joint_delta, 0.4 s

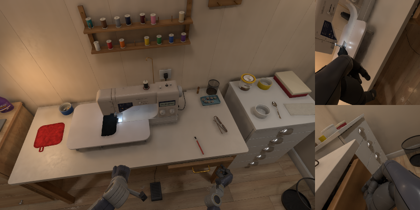R joints 9 11 2 78 -63 -37 145, 601 -404 659, 93 -9 -36, -10 -100 0, 0, tips 21 44 80, 18 46 124, 6 44 74, -10 40 66, -22 39 60. L joints 33 80 -60 101 48 -105 24, 525 172 889, 4 35 -94, -95 29 7, 12, tips 15 -28 125, 15 -66 126, 6 -44 74, -10 -40 66, -22 -39 60. Torso joints 381. Base. Camera 247 0 1749, 64 -5 -77, -12 -99 -4

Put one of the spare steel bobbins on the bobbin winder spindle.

R495545498448488496515500t500500500i500501501m500500500r500500500l500500500 L500500500499500500500501t500499500i500500500m500500500r500500500l500500500 B500500500
